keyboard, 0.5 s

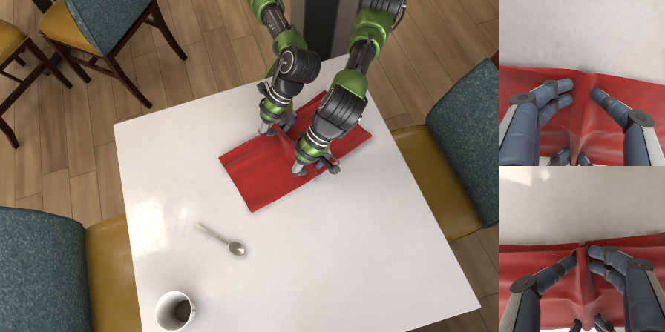R -7 864 474, 2 100 1, 83 -3 56, 15, tips 0 -15 142, 12 17 144, -12 17 144. L 73 862 355, 2 100 0, -82 2 -57, 24, tips 0 21 145, 12 -20 146, -12 -20 147. Camera 879, -9 92 39, 99 10 0

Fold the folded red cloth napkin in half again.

R> x15 thumb 0 6 -1 index 0 -5 -1 middle 0 -5 -1 L> x16 thumb 0 -7 -1 index 0 7 0 middle 0 8 0
